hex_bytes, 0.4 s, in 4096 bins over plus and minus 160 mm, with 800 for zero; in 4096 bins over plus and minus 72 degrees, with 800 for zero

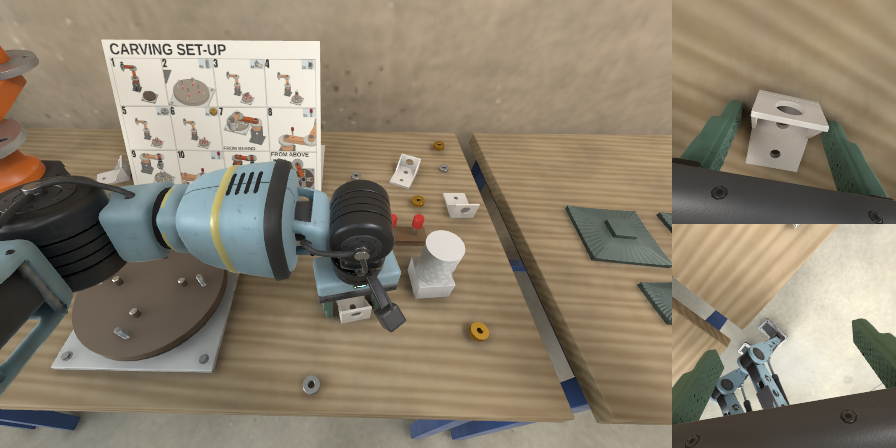R 482 266 43, 0 100 -1, 82 -1 -58, 110. L 27 455 209, 0 100 -1, -98 0 -19, 68. Base. Head 0 50. Camera 470, 0 77 64, 100 0 0

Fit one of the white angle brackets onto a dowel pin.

8008008008008008000007FE7FE8068008007F3BDB800800800800800
